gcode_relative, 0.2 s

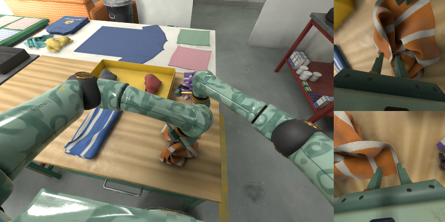R 524 -46 872, 0 0 -100, 99 11 0, 40. L 399 35 904, 24 28 -93, -60 -71 -37, 30. Base. Head 10 52. Camera 127 13 1406, 61 11 -79, 17 -99 0

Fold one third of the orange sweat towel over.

T1 G91 G1 X0.3 Y-0.1 Z-3.6
T2 G91 G1 X1.8 Y3.1 Z-6.9
